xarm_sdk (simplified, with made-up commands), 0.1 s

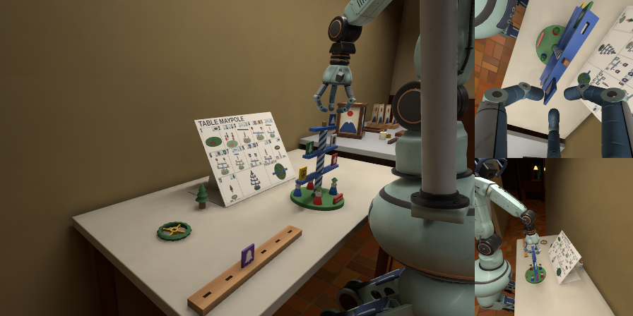R 249 -91 298, 7 -1 -100, 100 -1 7, 35, tips 0 -25 132, 22 13 133, -22 13 133. Base. Camera -170 825 393, 65 -71 -26, -73 -68 2
arm.set_servo_cartesian([249.3, -91.5, 298.3, 176.2, 0.8, 89.2])
arm.set_gripper_position(207)
arm.move_thumb(0.0, -25.3, 132.3)
arm.move_index(22.1, 12.7, 132.8)
arm.move_middle(-21.7, 12.6, 132.5)
base.move(0.0, 0.0, 0.0)

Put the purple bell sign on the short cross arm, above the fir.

arm.set_servo_cartesian([243.5, -56.3, 316.2, 176.6, 0.6, 89.4])
arm.move_thumb(0.0, -25.2, 132.3)
arm.move_index(22.1, 13.4, 132.9)
arm.move_middle(-21.8, 12.6, 132.5)
